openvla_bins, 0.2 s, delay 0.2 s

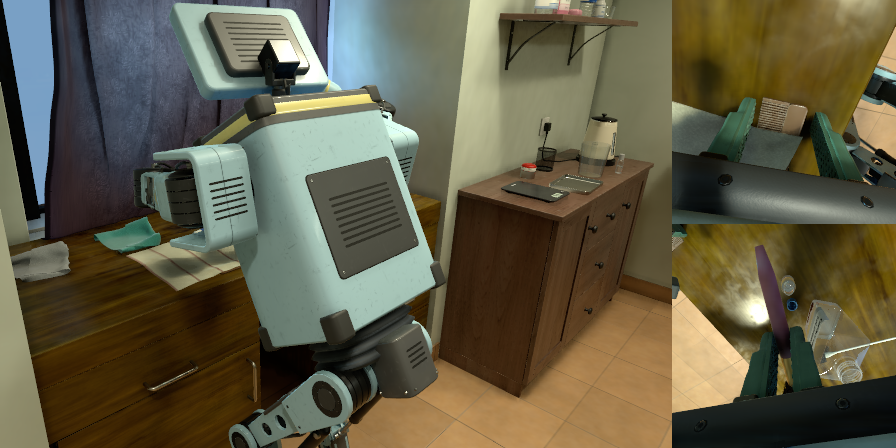R -175 -234 1650, -4 93 36, -45 -34 83, 13. L -209 83 1522, -3 93 36, 73 27 -63, 51. Base. Camera 1399, 4 -93 -36

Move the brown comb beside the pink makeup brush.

128 128 128 128 128 128 20 128 128 128 128 128 128 92 128 128 128
